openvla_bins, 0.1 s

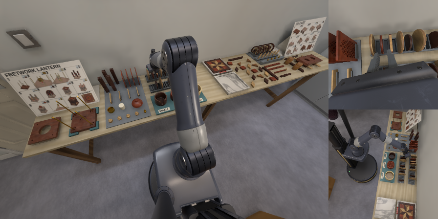R -82 -306 856, -17 -6 98, 89 -45 12, 24. Base. Head -12 57. Camera 1486, 0 -54 -84

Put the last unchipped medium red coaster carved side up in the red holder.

126 127 133 121 128 138 55 128 128 128 128 128
